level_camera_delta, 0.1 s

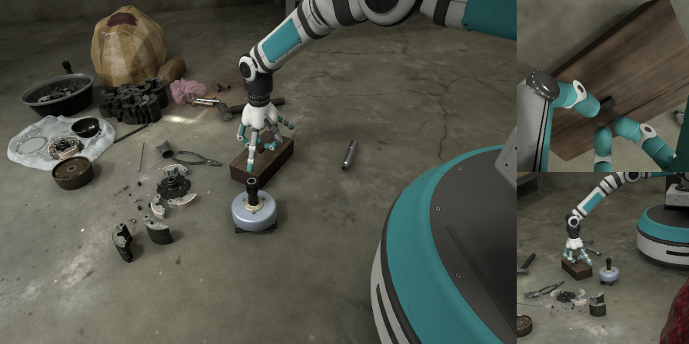R -21 608 787, 0 100 0, -84 0 55, 21, tips 0 -19 132, 112 -36 130, 11 15 133, -11 15 132, -113 -36 129. Camera 686, -3 67 74, 100 5 0

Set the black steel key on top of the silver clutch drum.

R500506501500501500501t500501501i500500500m500500500r499500500l499500500
